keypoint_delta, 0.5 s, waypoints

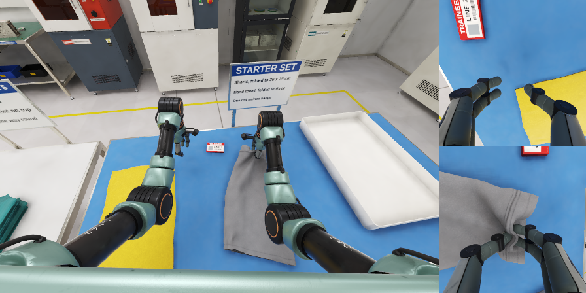R 169 620 462, -1 98 18, 9 -18 98, 0, tips 0 -9 143, 12 8 144, -12 8 144. L -167 596 458, 0 100 0, -14 0 -99, 38, tips 0 28 146, 12 -27 146, -12 -27 146. Base. Head 1 51. Camera 714, 0 78 62, 100 0 0

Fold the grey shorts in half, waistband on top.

R530465480504494537503492527t500515492i500488495m500488495 L500500500501500504500500495t500500501i500500500m500499500 B500500500
